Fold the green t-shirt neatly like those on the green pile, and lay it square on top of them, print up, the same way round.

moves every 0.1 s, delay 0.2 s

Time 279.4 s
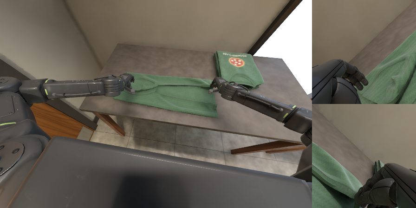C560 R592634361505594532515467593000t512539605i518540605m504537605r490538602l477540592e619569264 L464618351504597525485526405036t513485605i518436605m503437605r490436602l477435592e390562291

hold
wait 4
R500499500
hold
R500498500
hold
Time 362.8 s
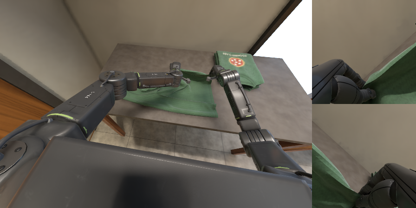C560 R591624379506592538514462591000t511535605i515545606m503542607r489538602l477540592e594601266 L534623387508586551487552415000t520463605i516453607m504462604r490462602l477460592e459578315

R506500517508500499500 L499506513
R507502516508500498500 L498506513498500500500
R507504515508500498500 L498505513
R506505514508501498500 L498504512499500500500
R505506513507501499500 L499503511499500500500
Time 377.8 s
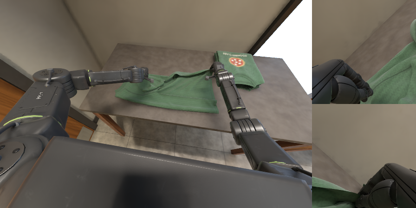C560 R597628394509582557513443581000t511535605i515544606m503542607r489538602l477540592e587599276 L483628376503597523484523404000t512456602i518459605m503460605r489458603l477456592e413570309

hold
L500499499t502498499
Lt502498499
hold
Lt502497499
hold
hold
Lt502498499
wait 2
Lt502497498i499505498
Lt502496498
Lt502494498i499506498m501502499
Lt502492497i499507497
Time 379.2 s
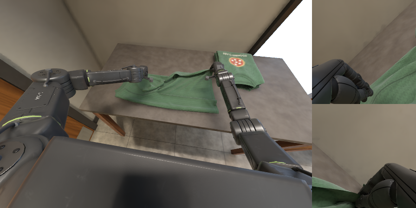C560 R597628394509582557513443581000t511535605i515544606m503542607r489538602l477540592e587599276 L483627377504596526485526405000t512456602i518459605m503460604r489458603l476456592e413570308

Lt502495498i499506498
Lt501501500i499503499m500501500
Lt501500500
Lt501505502i499501500m500499500
Lt501504502
hold
hold
Lt501503501
hold
hold
Li499502499
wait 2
L502500496498500500500
L503501493496500500500t501507502i500497501m500495501r500496500l499496501
L506502490495500501500t501521503i501484502m499483502r499484501l498486502
L507504488494500501500t502528503i501471502m499474502r499475501l499478501
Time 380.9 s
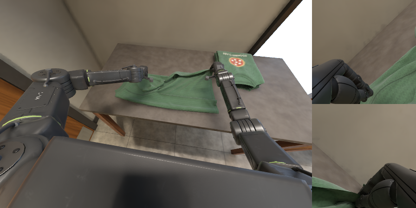C560 R597628394509582557513443581000t511535605i515544606m503542607r489538602l477540592e587599276 L483627376504597525485525404000t512457603i518459605m503460604r489458603l476456592e413570308

L508506488493500502500t501533503i500473500m499472502r500476499l501478499
L507508488492500501500t500522499i499482498m501484499l502485498
L506509490491500502500t500512499i499490497m501492499l502492498
L505510492492500501500i499496498e510498505
L505512493493500501500t500502500i500499499
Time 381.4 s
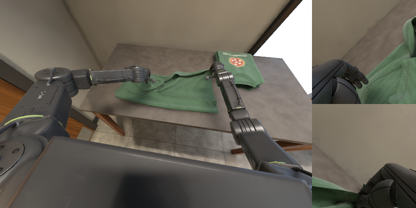C560 R597628394509582557513443581000t511535605i515544606m503542607r489538602l477540592e587599276 L486630372502599515484515402046t513490605i518431607m503430605r489429602l476428593e415570310

L505515495495500501500
L503516496495500501500
L502516497496500501500
L501515498497500500500
L500513499498500500500
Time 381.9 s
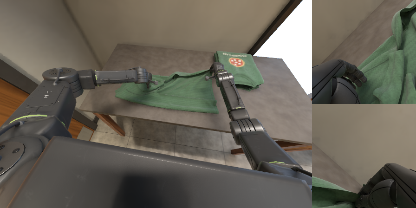C560 R597628394509582557513443581000t511535605i515544606m503542607r489538602l477540592e587599276 L488637369501600505484505401052t513493604i518429605m503428605r489428602l477426592e419571311

L500509499
hold
hold
hold
Lt500497500i500503500m500503500r501503500l500503500
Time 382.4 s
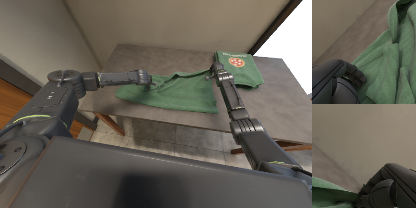C560 R597628394509582557513443581000t511535605i515544606m503542607r489538602l477540592e587599276 L489641369501600502484502401052t513493604i518429605m503428605r489428602l477426592e420573311

Lt500494500i500505500m500505500r501505500l500505500
Li500505500m500505500r500505500
Lt500495500i500505500m500505500r500505500l500504500
Lt500496500i500505500m500505500r500505500l500504500
Lt500496500i500505500m500505500r500505500l500504500
Lt500496500i500505500m500505500r500505500l500504500
Lt500496500i500505500m500505500r500505500l500504500
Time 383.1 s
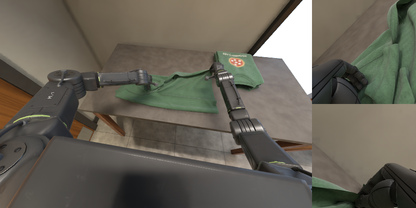C560 R597628394509582557513443581000t511535605i515544606m503542607r489538602l477540592e587599276 L489641369501600502484502401040t513488604i518436605m503435605r490435602l477433592e420573311

Lt500495500i500505500m500505500r500505500l500505500
Lt500495500i500505500m500505500r500505500l500505500
Lt500495500i500505500m500505500r500505500l500505500
Lt500495500i500505500m500506500r500505500l500505500
Lt500494500i500505500m500506500r500505500l500505500
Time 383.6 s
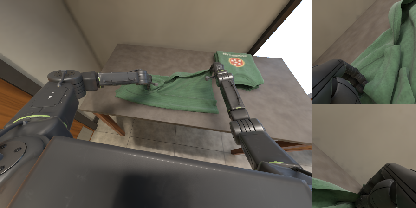C560 R597628394509582557513443581000t511535605i515544606m503542607r489538602l477540592e587599276 L489641369501600502484502401027t512483605i518443605m503443606r490443602l477441592e420573311

Lt500494500i500505500m500506500r500505500l500505500
Lt500494500i500506500m500506500r500505500l500505500
Lt500494500i500506500m500506500r500505500l500505500
Lt500493500i500506500m500506500r500505500l500505500
Lt500493499i500507499m500506499r500505500l500506500
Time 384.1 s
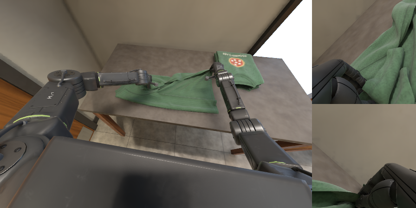C560 R597628394509582557513443581000t511535605i515544606m503542607r489538602l477540592e587599276 L489641369501600502484502401013t512476605i518451606m503452606r490451602l477448592e420573311

Lt500492499i500507498m500507499r500505500l500506500
Lt500493499i500506498r500505500l500506500
Lt500493499r500504500l500505500
Lt501490497i499503499m501504498
Lt502483494i498507497m501506497
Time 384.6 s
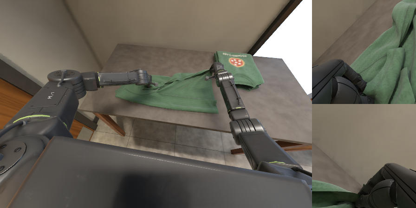C560 R597628394509582557513443581000t511535605i515544606m503542607r489538602l477540592e587599276 L489641369501600502484502401000t512471605i518459605m503458607r490459602l476457592e420573311

Lt502478491i498511495m501508495
Lm501508496
hold
hold
Lm499508496
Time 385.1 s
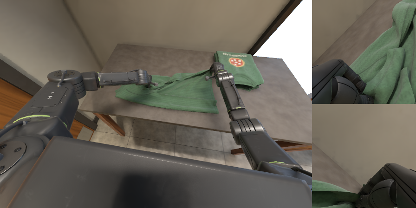C560 R597628394509582557513443581000t511535605i515544606m503542607r489538602l477540592e587599276 L489641369501600502484502401000t512469605i515458605m504459606r490461602l476460592e420573311

hold
hold
hold
L498496501501500500500
L497493503503500500500
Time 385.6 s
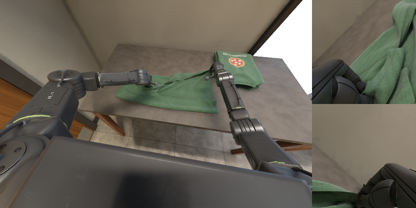C560 R597628394509582557513443581000t511535605i515544606m503542607r489538602l477540592e587599276 L489641369501600502484502401000t512469605i515458605m502459606r490461602l476461592e420573311

L496489504506500499500
L496487504507500499500
L496486504507500499500
L496486505507500499500
L496488505507500499500
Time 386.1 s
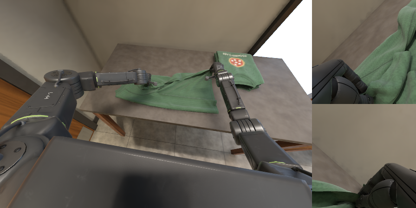C560 R597628394509582557513443581000t511535605i515544606m503542607r489538602l477540592e587599276 L487638371501600509484509402000t512469605i515458605m502459606r490461602l476461592e419573310

L497490504506500499500
L498494502504500499500
L499496500
hold
hold
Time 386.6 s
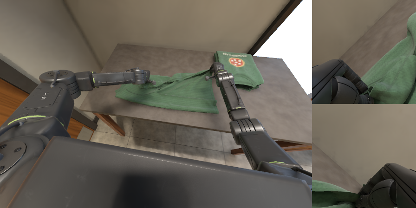C560 R597628394509582557513443581000t511535605i515544606m503542607r489538602l477540592e587599276 L486633373503599517484517403000t512469605i515458605m502459606r490461602l476461592e416572309

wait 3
L499493500501500500500e500495502
L498486502503500499500e498492502
L497479505504500499500
L496475507504499499500
L496473508504500499500
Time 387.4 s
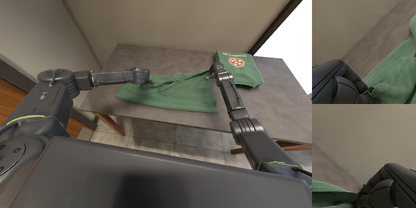C560 R597628394509582557513443581000t511535605i515544606m503542607r489538602l477540592e587599276 L486631373503598518484519403000t512469605i515458605m502459606r490461602l476461592e415571310

L496473509505500499500
L497472511506500499500
L496472513506500499500
L496472516506500499500
L496472517507500499500
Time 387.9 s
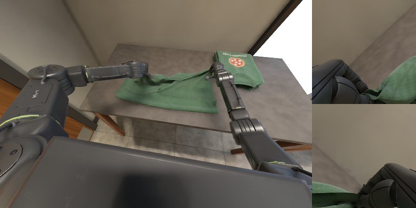C560 R597628394509582557513443581000t511535605i515544606m503542607r489538602l477540592e587599276 L484620378504597525485526405000t512469605i515458605m502459606r490461602l476461592e413567309

L497473518507500499500e502490504
L498475519507500499500e503490504
L498477521508500499500
L499479523508500499500
L498482527508499499500
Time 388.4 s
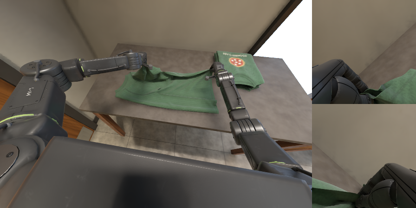C560 R597628394509582557513443581000t511535605i515544606m503542607r489538602l477540592e587599276 L483608386506594535485535408000t512469605i515458605m502459606r490461602l476461592e412562310

L498483530508500499500
L499485532509500498500
L499486533509500498500
L500490532509500498500
L500494530508500499500e520502508
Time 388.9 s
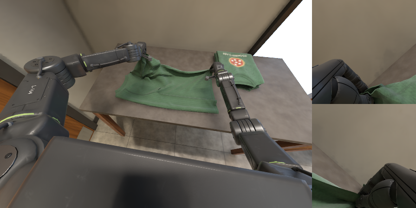C560 R597628394509582557513443581000t511535605i515544606m503542607r489538602l477540592e587599276 L482600399507589545486546412000t512468605i515458605m502459606r490461602l476461592e416561312

L500499529508500499500
L500501528507499499500
L500505527507499499500
L500506525506500499500
L500509523506500499500
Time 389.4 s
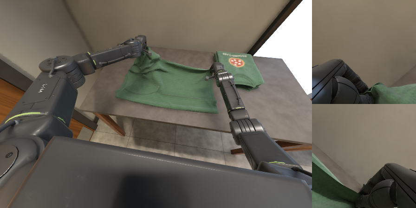C560 R597628394509582557513443581000t511535605i515544606m503542607r489538602l477540592e587599276 L482598414509583555487556418000t512468605i515458605m502459607r490461602l476461592e424563315

L500511520506500499500
L500511518505500499500
L500511514504500499500
L500507509
hold
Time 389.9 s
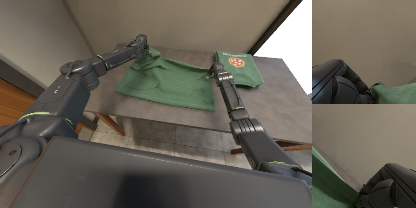C560 R597628394509582557513443581000t511535605i515544606m503542607r489538602l477540592e587599276 L482602425510578562487563423000t512468605i515458605m502459607r490461602l476461592e434569317

hold
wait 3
L499499498
hold
hold
hold
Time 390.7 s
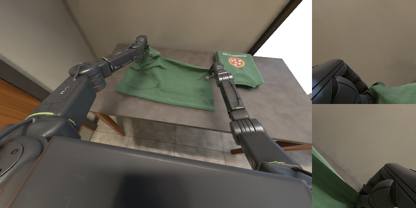C560 R597628394509582557513443581000t511535605i515544606m503542607r489538602l477540592e587599276 L482604427510577563488564424000t512468605i515458605m502459607r490461602l476461592e438570317

R500499497 L497499493
R500499495 L495501488
R499499493501500500500 L493502484
R498499491 L493503481
R498499490 L492504479e478503494
R499499489501500500500 L491505477e477503493
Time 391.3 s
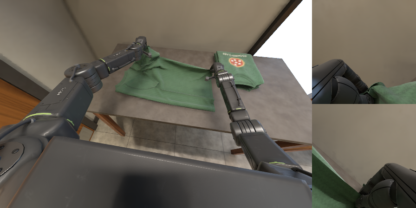C560 R597628393509582557512443581000t511535605i515544606m503542607r489538602l477540592e587600274 L481605424510577563488564424000t512468605i515458605m502459607r490461602l476461592e434571316

R499499489 L490507476e477504492
R498498489 L490508475500500500500
R498500488501500499500 L490508475
R498501488502500499500 L490508474501500500500
R498502488 L490510473
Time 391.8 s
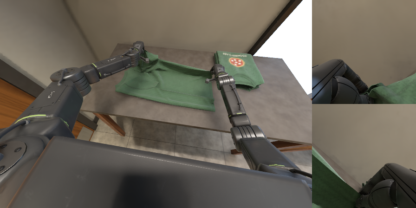C560 R596628389509581558513442580000t511535606i515544606m503542607r489538602l477540592e588603270 L478607415510576564488564424000t512468605i515457605m502459607r490461602l476461592e423573312

R498502488502500500500 L491511472501500500500
R497503487 L492512472501500499500
R497504487501500500500 L493513472502500499500e484508487
R498503488502500500500 L492514474
R498503488 L493515476
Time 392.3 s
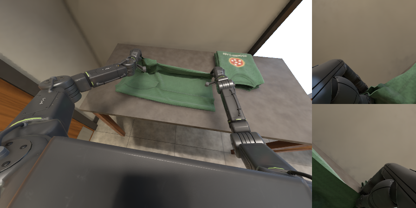C560 R595629384509580560512440579000t511535606i515544606m503542607r489538602l477540592e588607265 L474611403510576565488566425000t512468605i515457605m502459607r490461602l476461592e413577306

R498504489 L494517478501501500500
R499504490501500500500 L495519480
R499506490502500500500 L495520482
R498506491 L495521483
R497505491 L496521485
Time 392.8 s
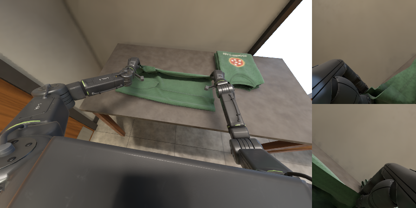C560 R595630380509579561512438578000t511535606i515544606m503542607r489538602l477540592e588610260 L471618393511574566488567427000t512468605i515457605m502459607r490461602l476461592e407581300

R498505492501500499500 L496521486
R499505492 L497520488e501507496
R499506493502500500500 L498519489
R500505494 L498518490
R500504495 L499515491
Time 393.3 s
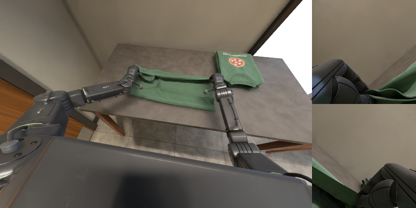C560 R594633376510577562512437577000t511535606i515544606m503542607r489538602l477540592e586612256 L469628387511574566488567427000t512468605i515457605m502459607r490461602l476461592e406585296

R500502496 L499509494
hold
hold
hold
hold
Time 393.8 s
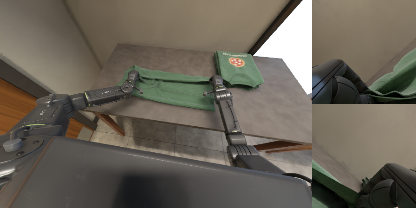C560 R594635375509577564512436576000t511535606i515544606m503542607r489538602l477540592e585614254 L469634384511574566488567427000t512468605i515457605m502459607r490461602l476461592e406587295

hold
L500499500
R501499499
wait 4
R500499497499500500500 L499499498499500500500
R499499495497500500500 L499500496498500500500
R499500493496500500500 L498500494496500501500
R499501491495500500500 L498500492495500501500
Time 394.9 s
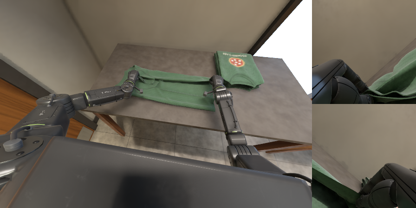C560 R594635375509577563512436576000t511535606i515544606m503542607r489538602l477540592e586613254 L469634384511574566488567427000t512468605i515457605m502459607r490461602l476461592e407587295

R499501491495500501500 L498500492495500501500
R499501491494500501500 L498500491495500501500
R499500492495500501500 L497500492496500501500
R499500493496500501500 L497500493496500501500
R500500495497500501500
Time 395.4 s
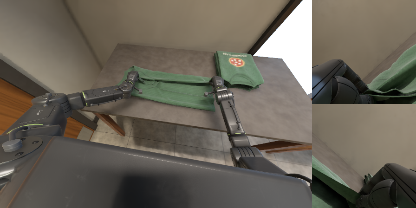C560 R594636371509581557513442580000t511535606i515544606m503542607r489538602l477540592e588613252 L468634381510579561488562422000t512468605i515457605m502459607r490461602l476461592e404585295

hold
L500499499
hold
hold
hold
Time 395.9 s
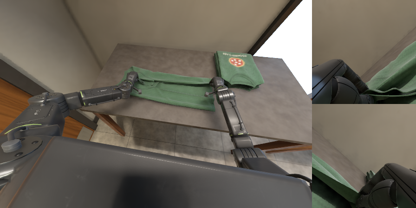C560 R593636370508584554513446583000t511535606i515544606m503542607r489538602l477540592e590612252 L467635380509581558487559420000t512468605i515457605m502459607r490461602l476461592e403584294

R500498500498500500500t504519493i502488495m501495497r500503500l499502501 L500498500498500500500t503484494i502509497m501504497r499497500l499497500
R500497500497500500500t502501499i503502500m500508500r499513502l497512502 L501497501497500500500t501499498i503495500m500490500r499487502l497487502
R500497501495500501500t501481500i502519501m500523499r499528502l499527501 L501497501495500501500t501517500i502478501m500480500r499472502l498474501
R500497501495500501500t501477499i499523500m501523499r500527500l501527499 L501497501495500501500t500524500i500474500m500473501r499473500l501473500
R500497502494500501500t500475499i499517499r501518498 L500497502494500501500t500522500i500480499m501483499r501484498
R501497501494500501500t500486499i499511498m501510499l502508498 L500497502494500501500t500511500i500490499m501489499r501492498l502491498
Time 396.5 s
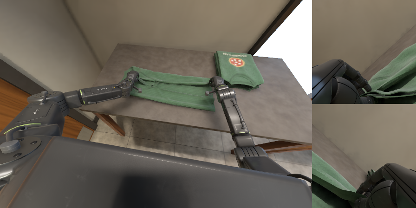C560 R593636370508586550513449585017t512526606i518555607m503556606r488558605l474559594e591611253 L468634380509583555487555418019t513476605i518445607m502445606r488441605l474441594e403583295

R500497498493500501500r501503499l501504499e510491507 L500498499493500501500t500504500m501495499l502496499
R499498494492500501500t500498500i500503500 L500498495493500502500l501498499
R498499490489500502500 L499498491491500502500
R498500488487500502500 L498498489489500502500
R497500487486499502500 L498499488487500502500
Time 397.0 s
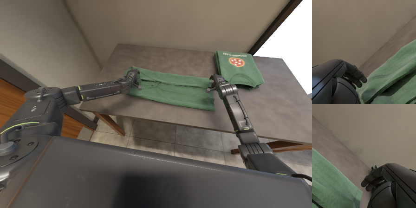C560 R593635369507591541514459590050t513508605i517571605m504570605r490571602l476573592e594608255 L468634380507589546486546413050t513492605i518430606m503430605r489429602l477428592e403580297

R498500487486499502500 L498499487487500502500
R498499489488500502500 L498499488489500502500
R499500490489500502500 L499499490491500501500e499488505
R499500493 L499499494494500501500e501492505
hold
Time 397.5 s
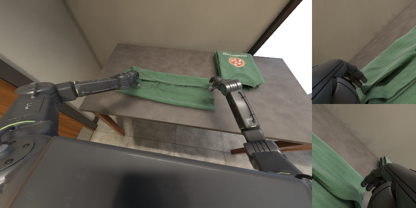C560 R592636364504597522515478596050t512508605i517570606m504571605r490571602l476573592e598605257 L467634374505595530485530406050t513492605i518429606m503430605r489429602l477427592e401575298

hold
hold
R498500507494500501500 L499497496501500500500
R495500514489500502500 L499495492503500499500
R493499517485500502500 L498494489504500499500
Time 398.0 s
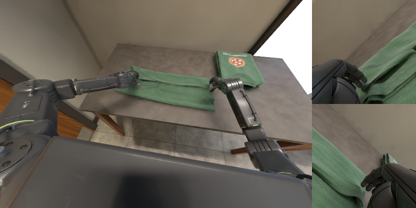C560 R592636362503598517515482597050t512508605i517570606m504571605r490571602l476573592e599604258 L466634373504597526485526405050t513492605i518429606m503430605r489429602l477427592e401573299

R493498514485500502500 L497494488505500499500
R494500509484500502500 L496492487505500499500
R495504504485500503500 L496491485506500499500
R495506498487500502500 L495491484506500499500
R497506492490500501500 L496491484506500499500
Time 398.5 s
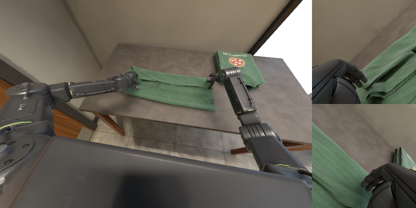C560 R590636368499600495515505599050t512508605i517570606m504571605r490571602l476573592e594598271 L465631369505595532485532407050t513492605i518429606m503430605r489429602l477427592e398573296

R496504483494500501500 L496491484506500499500
R497501475 L496491484506500499500
R497500469e519505475 L496491484506500499500
R496499467e526498473 L497491485506500499500
R494499470501500500500e527494476 L497493488505500499500
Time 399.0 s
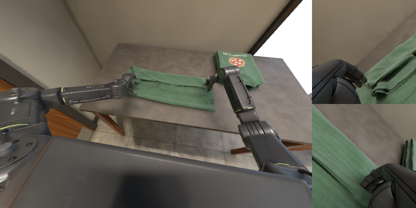C560 R588638362497599483515517597050t513508605i517570606m504571605r490571602l476573592e593597273 L464627363507591541486541410050t513492605i518429606m503430605r489429602l477427592e393573290

R493498474502500500500e521495479 L498495490504500499500
R493492479503500500500e518494482
R492486483504500500500e517491486
R491481487505499500500e515492489
R490480490505499500500e510494492 L500499499
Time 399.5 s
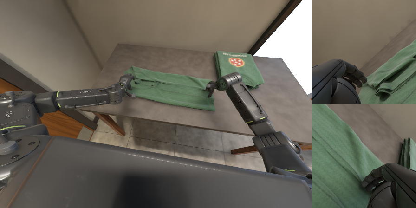C560 R585637351498599487515513598050t513508605i517570606m504571605r490571602l476573592e604597262 L463625359508588546486547413050t513492605i518429606m503430605r489429602l477427592e390573287

R490480493506497500500
R490481495505496500500
R488483496505495499500
R487483497505495499500
R485484499506495500500
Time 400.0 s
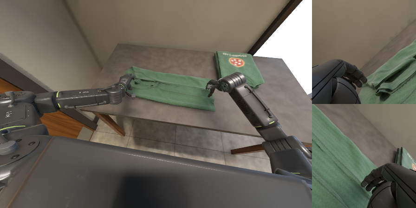C560 R581629348499600495512505599050t513508605i517570606m504571605r490571602l476573592e609594258 L463625359508588546486547413050t513492605i518429606m503430605r489429602l477427592e390573287

R484484500506494500500
R482485501506494500500
R481486502505494500500
R480487504505495500500
R480488505505495500500
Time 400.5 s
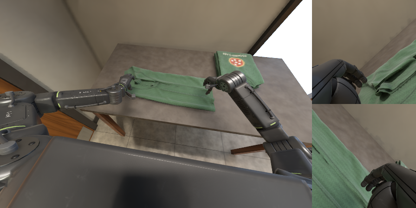C560 R574622348500600504503496600050t513508605i517570606m504571605r490571602l476573592e609594257 L463625359508588546486547413050t513492605i518429606m503430605r489429602l477427592e390573287

R486491504
R493496501502498500500
hold
hold
hold
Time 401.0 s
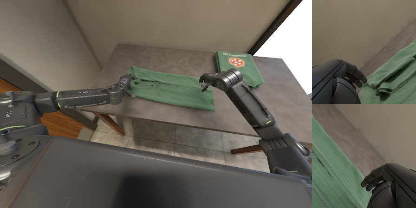C560 R568618350500600509498491600050t513508605i517570606m504571605r490571602l476573592e607594260 L463625359508588546486547413050t513492605i518429606m503430605r489429602l477427592e391573287

R500499499
hold
L501501500501500500500t500495500i500505500m500505500r500505500l500505500
L501505502
L501509505502500500500t500495500m500505500r500505500l500505500
L502512509503500500500t500499500i500501500m500501500r500503500
L502514512503500500500t500494499i500504499m500502499
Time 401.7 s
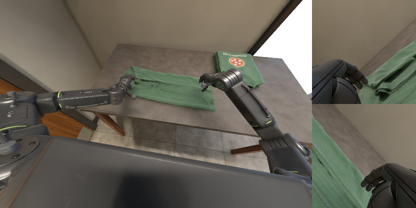C560 R568618350500600509498491600050t513508605i517570606m504571605r490571602l476573592e607594260 L463626359508588547486548413042t513488605i518434606m503434605r489433602l477432592e391574287

L504514513503500499500t500499500i500502500m500501500
L504514515503500499500t500496500i500503500m500502500
L504514517504500499500t500501500i500500501m500501500e513509509
L504514519
L504512520503500500500t500501500i500499500
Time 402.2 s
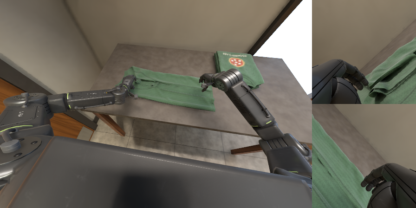C560 R568618350500600509498491600050t513508605i517570606m504571605r490571602l476573592e607594260 L464632366508586551487551415035t513484604i518437605m503436605r489435602l477434592e395578289

L504510521
L503507522502500500500
L503503522
L504500521
L504499519
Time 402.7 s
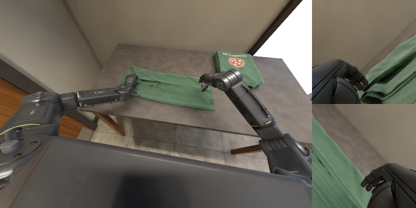C560 R568618350500600509498491600050t513508605i517570606m504571605r490571602l476573592e607594260 L466637375509584554487554417036t513485604i518436606m503437605r489435602l477434592e401582293

L504499517
L502499512
L501499506
hold
hold
